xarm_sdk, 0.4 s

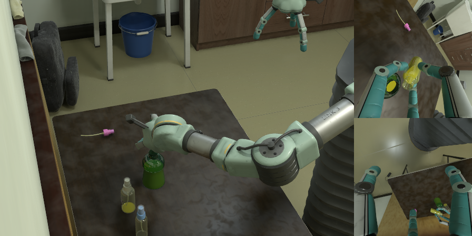R 389 -22 350, 0 0 -100, 0 100 0, 142, tips 0 -82 147, 71 41 147, -71 41 147. L 632 350 138, 53 -54 -66, 35 -57 74, 28, tips 0 21 146, 18 -10 146, -22 -13 146. Camera 43 1376 1146, 35 -70 -62, -89 -46 2
right.set_servo_cartesian([389.4, -21.6, 350.4, -179.9, -0.2, 180.0])
right.set_gripper_position(850)
right.move_thumb(0.0, -81.8, 146.7)
right.move_index(70.7, 40.7, 146.7)
right.move_middle(-70.7, 40.7, 146.7)
left.set_servo_cartesian([631.5, 350.4, 138.0, 131.6, -6.4, 38.8])
left.set_gripper_position(170)
left.move_thumb(0.0, 20.6, 145.7)
left.move_index(17.8, -10.3, 146.1)
left.move_middle(-22.0, -12.8, 146.4)

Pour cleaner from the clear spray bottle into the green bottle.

right.set_servo_cartesian([389.6, -21.9, 350.3, -180.0, -0.1, 180.0])
left.set_servo_cartesian([632.0, 352.0, 137.8, 129.9, -6.3, 39.7])
left.set_gripper_position(78)
left.move_thumb(0.0, 12.5, 142.6)
left.move_index(5.5, -3.0, 140.9)
left.move_middle(-8.7, -6.6, 141.0)
